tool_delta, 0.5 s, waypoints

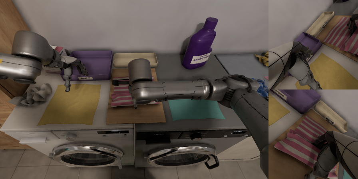R -2 512 389, 0 98 -22, -5 22 97, 90, tips 10 -2 133, 25 104 136, 6 104 135, -11 104 131. L -257 420 417, -3 99 -10, -29 -11 -95, 104, tips 9 10 133, 25 -113 135, 7 -112 136, -11 -113 131. Base. Head 0 49. Camera 552, 0 75 66, 100 0 0

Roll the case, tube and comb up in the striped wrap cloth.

R497505501490500498502t500499500i500501500m500501500r500501500 L500500500t500500500m500500500r500500500 B500500500
